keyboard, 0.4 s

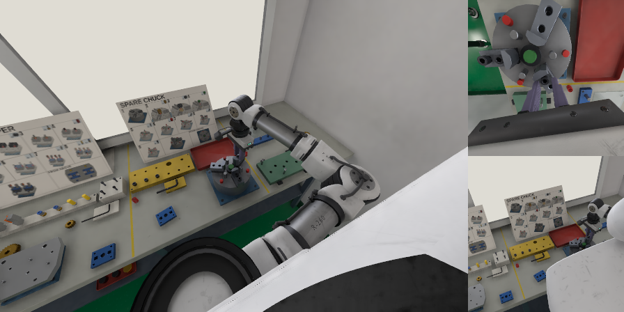R 22 496 446, 0 100 0, -59 0 81, 23. Base. Head -26 49. Camera 1477, 0 75 66, 100 0 0

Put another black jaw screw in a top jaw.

> a1 r20
